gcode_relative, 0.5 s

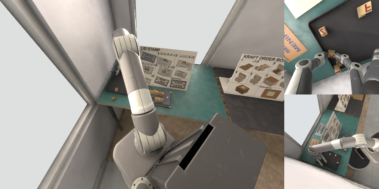R 681 -301 41, -1 0 -100, -9 100 0, 17, tips 0 -22 176, 30 125 157, 0 19 179, -30 124 157. Base. Head -42 54. Camera -6 107 679, 43 -40 -81, -68 -74 0

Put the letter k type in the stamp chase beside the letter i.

G91 G1 X-2.0 Y2.1 Z35.8 A0.0 B0.0 C-0.5 S0.1
M100 (thumb) 0.0 6.2 -3.5
M100 (index) 0.0 -11.6 9.4
M100 (middle) 0.0 -11.8 -6.1
M100 (ring) 0.0 -10.5 7.6
